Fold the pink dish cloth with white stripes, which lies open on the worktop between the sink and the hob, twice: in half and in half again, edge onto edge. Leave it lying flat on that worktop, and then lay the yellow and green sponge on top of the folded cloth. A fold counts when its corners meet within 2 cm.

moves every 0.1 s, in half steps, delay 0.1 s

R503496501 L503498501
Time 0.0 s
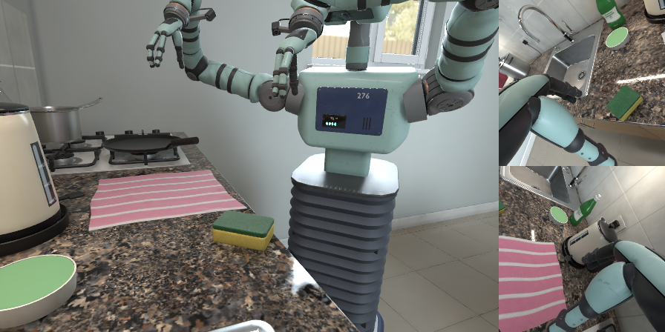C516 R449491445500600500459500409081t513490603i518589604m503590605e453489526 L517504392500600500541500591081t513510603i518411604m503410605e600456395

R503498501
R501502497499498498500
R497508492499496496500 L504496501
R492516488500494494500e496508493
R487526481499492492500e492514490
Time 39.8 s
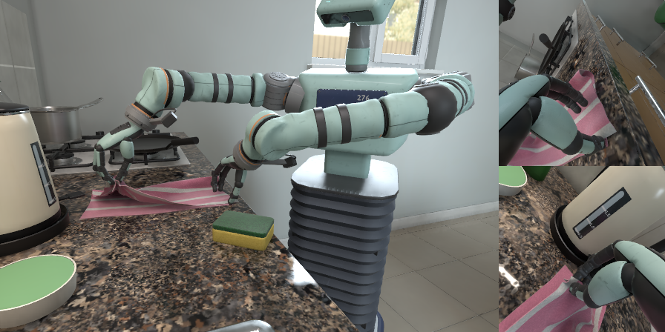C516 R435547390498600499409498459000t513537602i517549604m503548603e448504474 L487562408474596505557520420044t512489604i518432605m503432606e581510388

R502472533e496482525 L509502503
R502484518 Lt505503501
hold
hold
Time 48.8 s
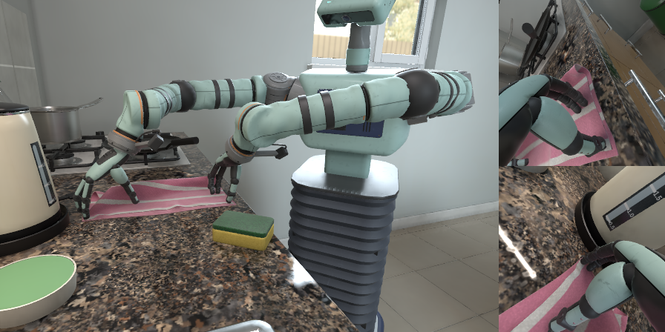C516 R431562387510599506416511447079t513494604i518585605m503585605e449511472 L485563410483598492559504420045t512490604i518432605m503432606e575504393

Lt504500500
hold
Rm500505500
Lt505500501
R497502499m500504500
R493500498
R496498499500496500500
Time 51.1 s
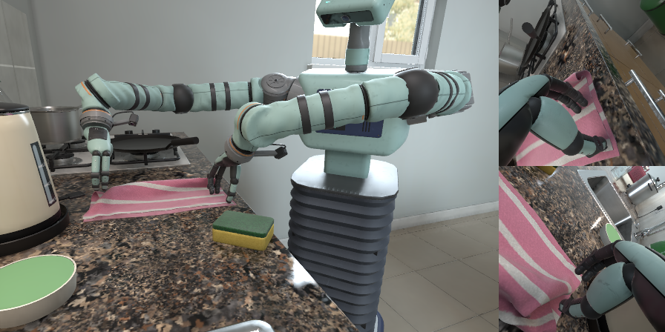C516 R423553397492599494541497409038t513514605i518564605m503564605e446514486 L485563410484598492559504420046t513491604i518432605m503432606e575504393

hold
R503496501
hold
Lt503498501
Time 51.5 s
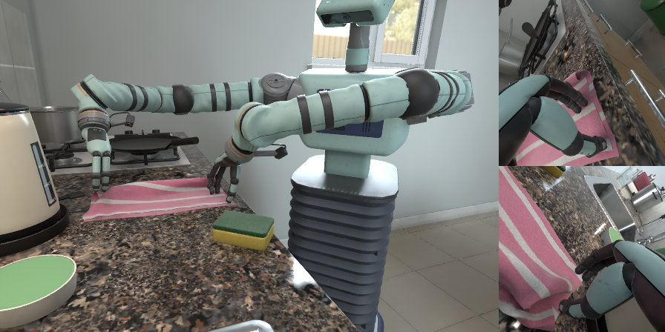C516 R422553397491599493545498411039t513514605i518565605m503565605e446515485 L485563410484598492559504420046t513490604i518432605m503432606e575504393

R503510501
R503524501
R504532499
R507530496
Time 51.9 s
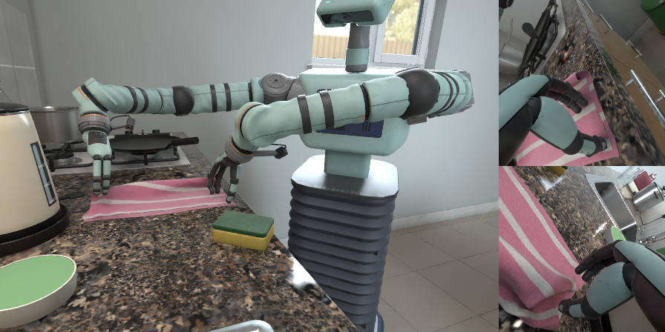C516 R422556398491599494545498411039t513514605i518565605m503565605e446516485 L485563410484598492559504420046t513490605i518432605m503432606e575504393

R509526497
R508520499
R506512500
R504506501
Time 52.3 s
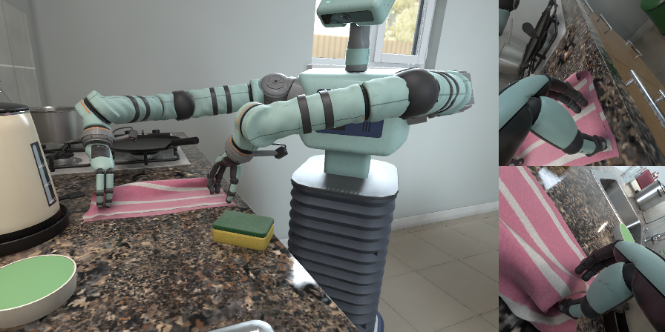C516 R423562397491599493545498411039t513514605i518565605m503565605e446519485 L485563410484598492560504420046t513490605i518432605m503432606e575504393

R503504501
hold
Rt501501500
Lt504498500
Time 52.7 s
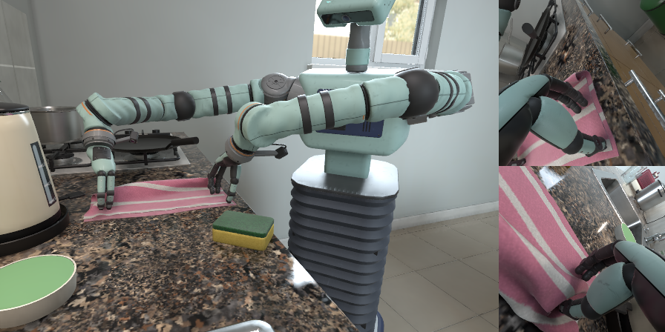C516 R424563397491599494545498411039t512513605i518565605m503565605e447520485 L485563410484598492559504420046t512490605i518432605m503432606e575504393

Rt501499500i500502500m500502500
R500502500499494498500
R498502501499488498500t502498500i500502500
R496502501500486500500t501496500i500504500m500502500
R497502503500488500500i500502500m500501500
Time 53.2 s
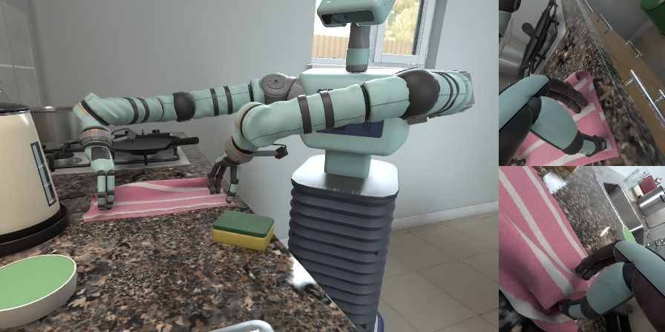C516 R423563397492599493550498414041t514513604i518566605m503567605e447520483 L485563410484598492559504420046t512490605i518432605m503432606e575504393

R497504503500490500500t499493500i500504500m500504500
R495504504500492500500t499494500i500501500m500501500
R496502506500492500500t499489500i500505500m500505500 Lt504498499
R496502506500494500500t499493500i500501500m500501500
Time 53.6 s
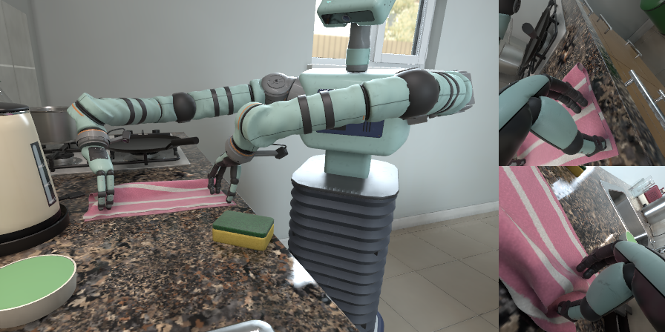C516 R422563397493599493556498417047t514510604i518569605m503569605e447520480 L485563410484598492559504420045t512490605i518432605m503432606e575504393

R494502506498496501500t499488499i500506500m500506500
R494502508498494501500t499492499i500501500m500502500 L503504501t504498500
R496502508500494500500t499487499i500507500m500507500 Lt504498501i500499500
R496502506t499491499i500502500m500502500
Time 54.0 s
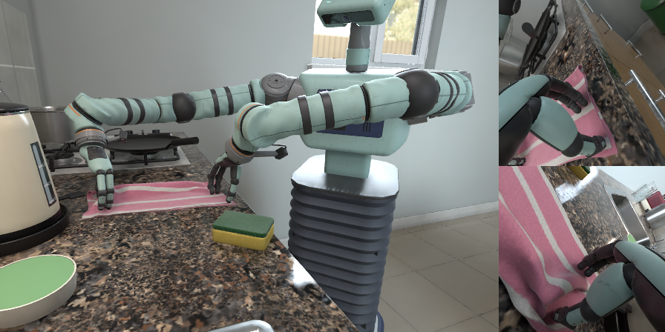C516 R421563398493599492560498420058t513503604i518573605m503574605e448521480 L485563410483598492559504420045t513489603i518432605m503432606e575504393

R496502508500498500500t499486498i500508499m500507500
R496502508t499492499i500504500m500503500 Lt504499501
R496500508t500489498i500510499m500508500
R496500508t500494499i500507500m500502500
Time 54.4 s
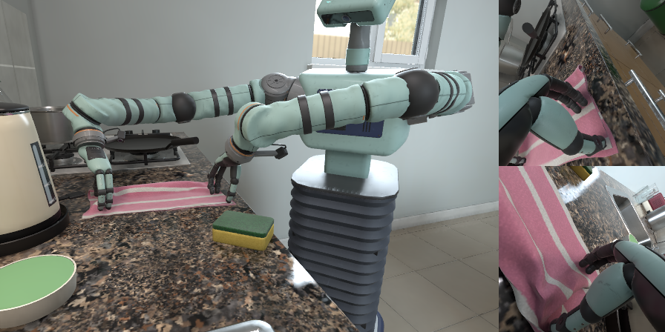C516 R420563399493599492561498420074t512492603i518579605m503579605e448521480 L485563410483598492559504420045t513489604i518431605m503432606e575504393

R496500508t501492497i500510498m500507500
R498500507t501494497i500509497m500507500
R499500504t501496498i500507497m500507500
R501498502t500500499i500501500m501505500 Lt504500500
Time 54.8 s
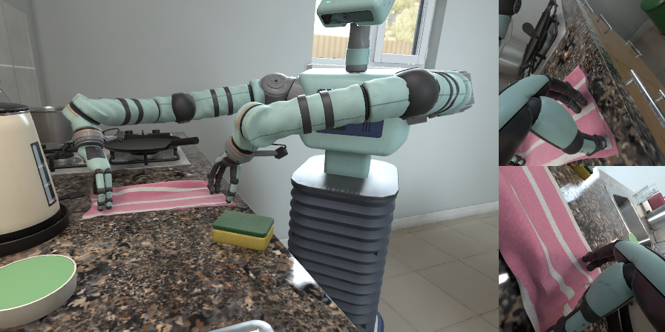C516 R419563401493599492561498420081t513484601i518592603m503587605e447521480 L485563410484598492559504420045t513489605i518431605m503432606e575504393

Rt500504502i500497502m501503500
Rt500505503i500496502
Rt500505503 Lt503500500
Rt500505502
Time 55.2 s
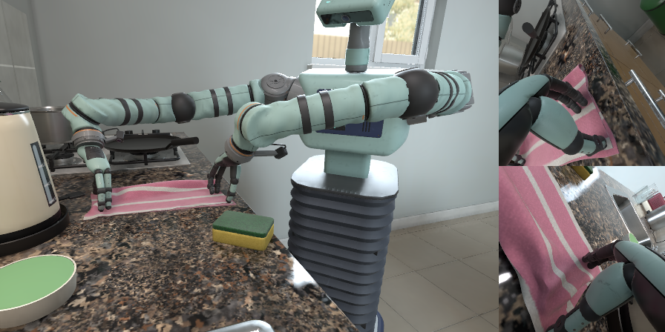C516 R419563401493599492561498420081t513486602i518590604m504590605e447521480 L485563410484598492559504420045t513489604i518431605m503432606e575504393

Rt500505501i500499500m500499500
R503494501t500505501 L503496501
R503488501t500508502i500497501m500498500 L504482501t503500501
R503476501499504498500i500495501m500495500 L508458499
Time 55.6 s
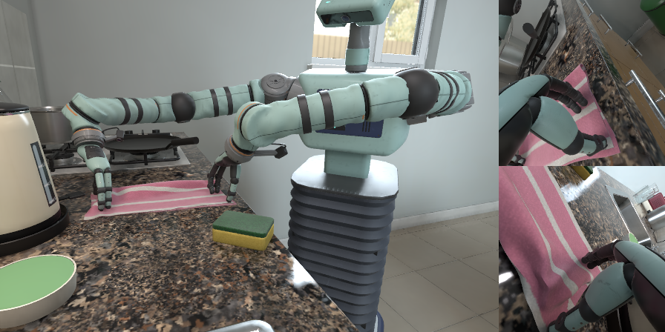C516 R419563401493599492561498420081t513491603i518588604m504590605e447520480 L485562410484598493559504420045t515489604i518431605m503432606e575504393

R504464501499510498500t500505501i500494501m500494500 L516436497t498500500
R511454503500528500500t500506500i500494500m500490500e493474530 L535424486500498500500
R521448506499552498500t500506500i500495500m500494500e487460557 L556420473500496500500
R532454508499564496500t500510500i500491500m500491500 L579422459502494499500
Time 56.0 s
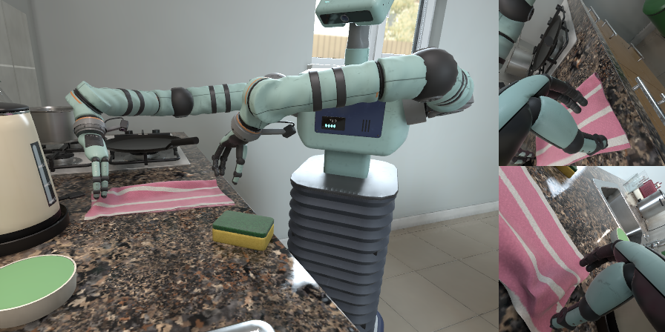C516 R420555401492600494547498412070t513498605i518581605m504581605e446516485 L490549407483598492560504420045t514489605i518431605m503432606e579495389

R545466508499568496500t500511500i500488500m500489500 L597428449503492497500t499500500
R551474506498568494500t500511500i500488500m500488500 L605434442504490494500
R555480507496566495500t500504500i500496500m500495500 L611442440504490494500
R556486509498566494500t500503500i500497500m500495500 L613450441503490495500
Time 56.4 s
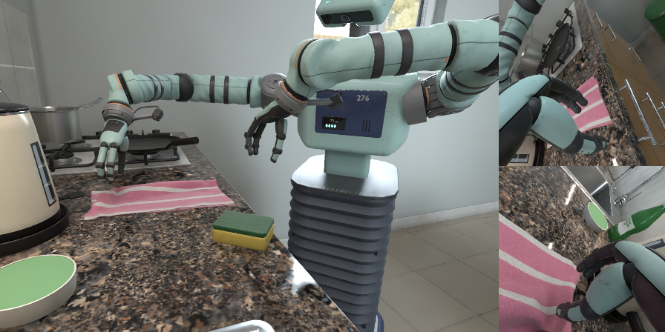C516 R429549402493600497497497400046t513510605i518568605m504570605e445506498 L510534396485599493566505425046t513489605i518431605m504432606e600484380

R556490511498568494500t500503500i500497500m500499500 L616456443504490494500
R556494511498568494500t500499500i500499500 L618460442504490494500
R554500512498568494500t500501500i500498500m500499500 L618462442504490494500
R549504509499568496500i500501500 L609464447504490494500
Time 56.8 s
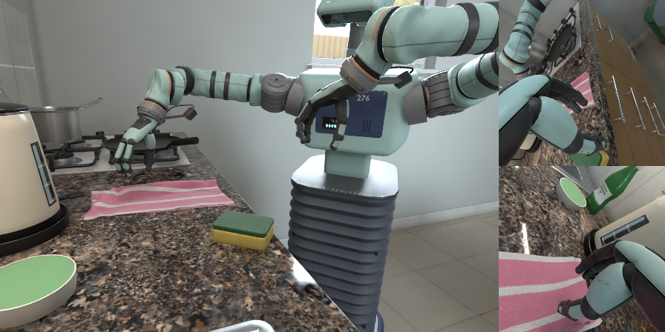C516 R441548405495600499448496415043t513511605i518566605m504568605e445500500 L536525383488599494572505431046t513489605i518431605m504432606e625478377

R542506507501568496500i500500499 L592470455503490495500
R532506506501568496500i500501500 L574476463503490495500
R523506505501568496500 L558480470504490494500
R514502504501548497500 L535488484503492495500
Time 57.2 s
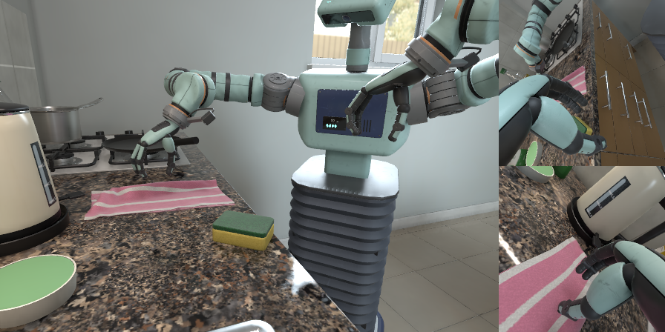C516 R449549406498600499413498452042t513512605i518567605m504567605e445502491 L554519374491600496577504437046t513489605i518431605m503432606e643476379

R505498503502520499500i500499500 L513494496
hold
hold
hold
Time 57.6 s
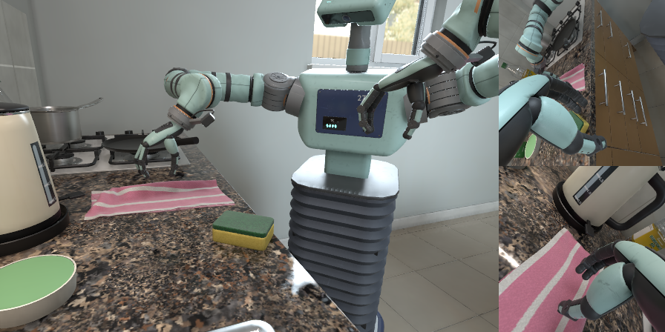C516 R450550407498600500406498465042t513512605i518566605m504567605e446502485 L557518373493600497579504439046t513489605i518431605m504432606e646476380

hold
R503498501
R503500501 L500500500
hold
hold
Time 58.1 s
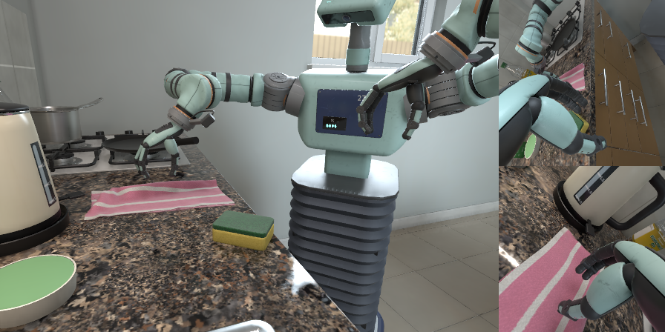C516 R450550407498600500406499465042t513512605i518566605m504567605e446503485 L557518372493600497579503439046t513489605i518431605m504432606e646476380

hold
R499518503
R499540503
R499550503
R497550503
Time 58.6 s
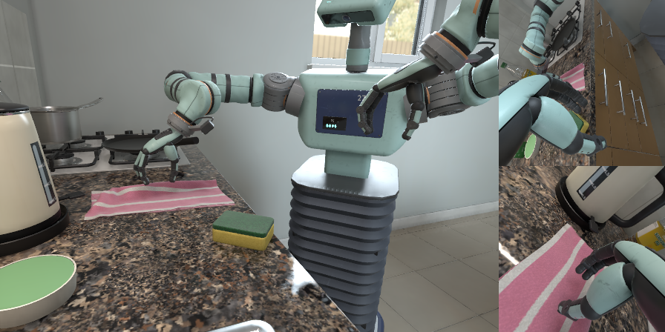C516 R450555407498600500406499465042t513512605i518566605m504567605e446505485 L557518372493600497579503439046t513489605i518431605m503432606e646476380

R499538503
R503520501
R503508501
Rm499500500
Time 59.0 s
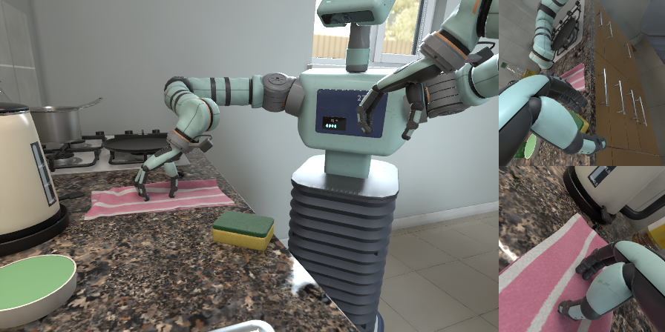C516 R449563407499600500406499465041t513512604i518566605m504567605e446509485 L557518372493600497579503439046t513489605i518431605m504432606e646476380

hold
R501506502
Rt500502500i500497500m500497500
Rt501503500i500498500m500499500
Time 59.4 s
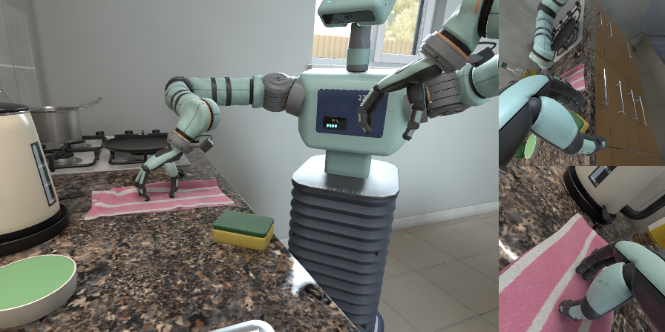C516 R449563407499600500406499465041t512513604i518566605m503567605e446509485 L557518372493600497579504439046t513489605i518431605m504432606e646476380

Rt501509499i500494499m500497499
Rt501515498i500491499m500496499
Rt501516497i500491498m500495499
Rt501513498i500493499m500495500
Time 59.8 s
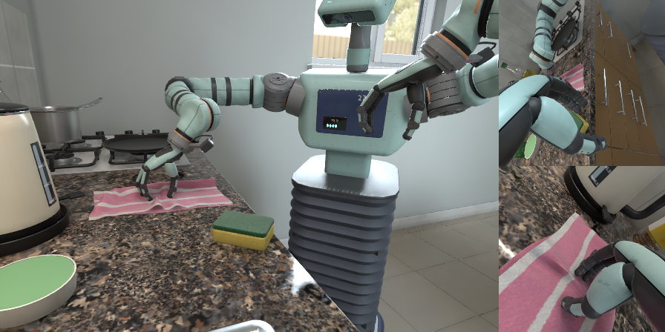C516 R450563407499600500406499465028t513521603i517559605m503563604e446509485 L557518372493600497579504439046t513489605i518431605m503432606e646476380

Rt501509498i500494499m500495500
Ri500495500m500496500
R503502503499500498500t501505499i500495499m500496500
Rt500504499i500495499m500497500
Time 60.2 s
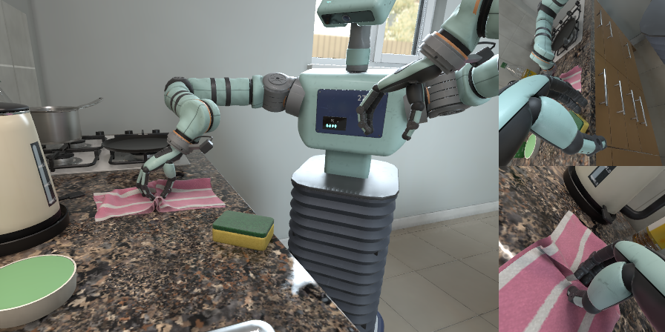C516 R449563407498600500406498465011t514531601i517553604m503557603e446509485 L557518372493600497579503439046t513489605i518431605m503432606e646476380

Rt500504499m500497500
Rt500504499i500496499m500497500
Ri500496500
hold
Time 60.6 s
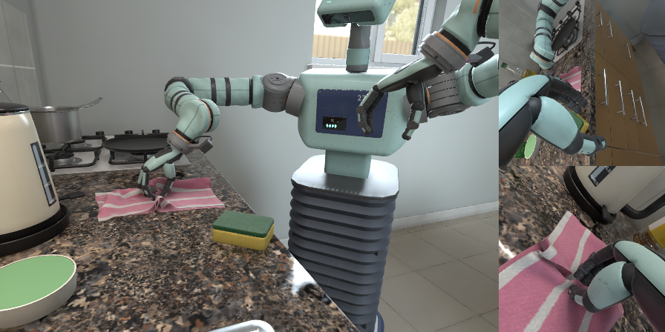C516 R449564407499600499406499465006t513533601i518551603m504553603e445509485 L557518372493600497579503439046t513489605i518431605m503432606e646476380

R503500501t501504499i500495499m500499500
R503498501t501505499m500498500
Ri500495499
R503496501
Rt501505499m500498501
R503494501t501506498i499495498m500498500
Ri499494498m500497500
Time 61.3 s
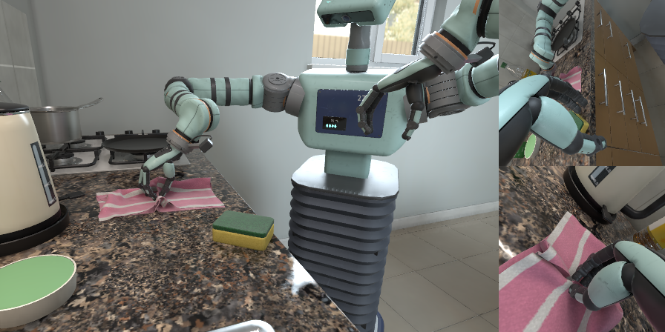C516 R449563407499600500406499465002t513535602i518549604m504551604e445509485 L557518372493600497579503439046t513489605i518431605m504432606e646476380

Rt501506498
hold
Rt501507498
Ri500493498m500498499
hold
R501492502m500497499
R501486502t501508497
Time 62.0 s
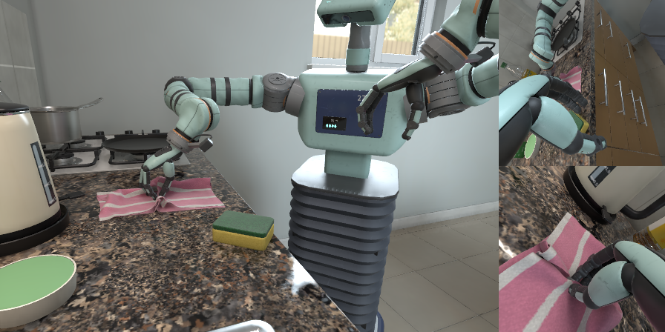C516 R449563407499600500406499465001t513535602i517548604m503549604e445509485 L557518372493600497579503439046t513489605i518431605m504432606e646476380

R503472503i500492497
R503456503
R503438501
R504426501m500497499
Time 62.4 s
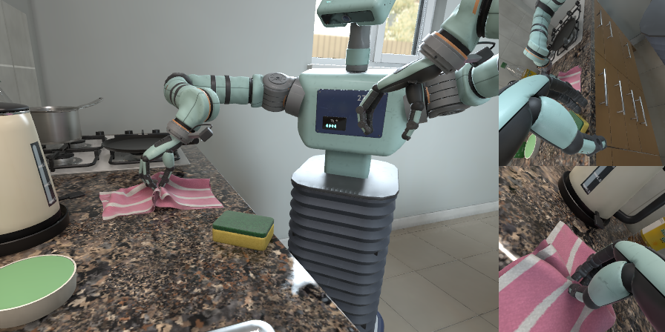C516 R449556407499600500406499465001t513535602i518548604m503549604e445506486 L557518372493600497579503439046t513489605i518431605m504432606e646476380

R509424503
R515424508
R527430510
R538436513
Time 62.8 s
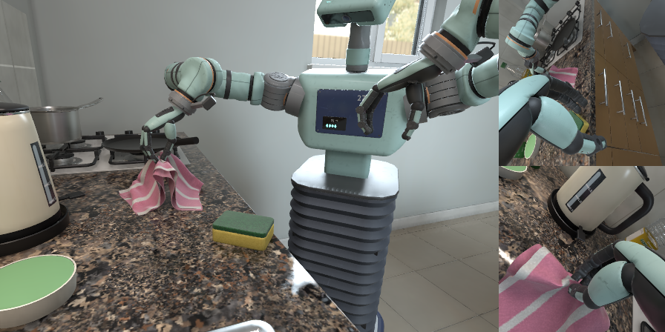C516 R452540408499600499406499465001t513535602i518548604m503549604e446499486 L557518372493600497579503439046t513489605i518431605m503432606e646476380

R550446517502500499500
R559456520
R564466523
R564474523
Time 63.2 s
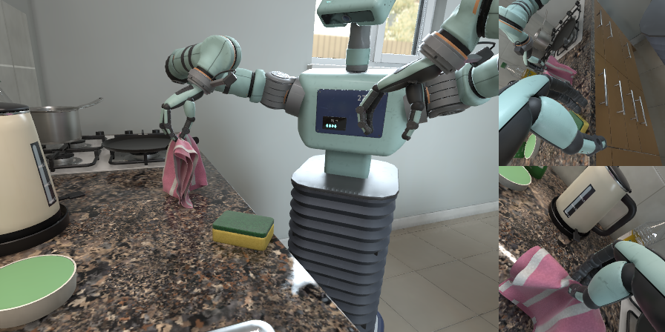C516 R463529412499600500406499465001t513535602i518548604m503549604e447491485 L557518372493600497579503439046t513489605i518431605m503432606e646476380

R554480518
R540484512
R521490508
hold
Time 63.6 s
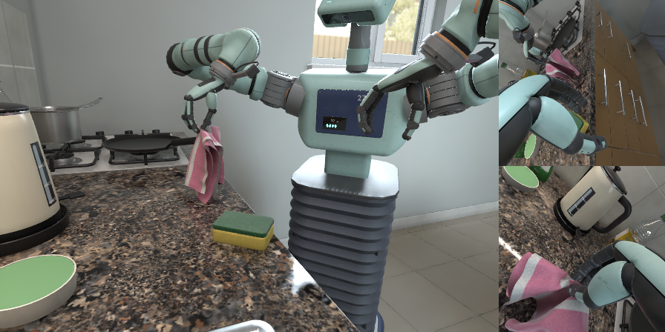C516 R473526415499600500406499465001t513535602i518548604m503549604e449485482 L557518372493600497579503439046t513489605i518431605m503432606e646476380

hold
hold
hold
hold
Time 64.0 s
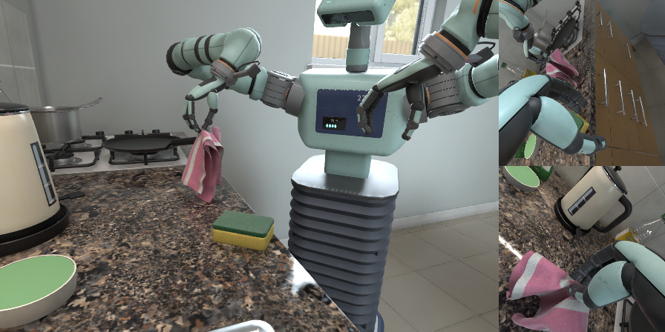C516 R473526415499600500406500465001t513535602i518548604m503549604e449485482 L557518372493600497579503439046t513489605i518431605m504432606e646476380

hold
hold
hold
hold
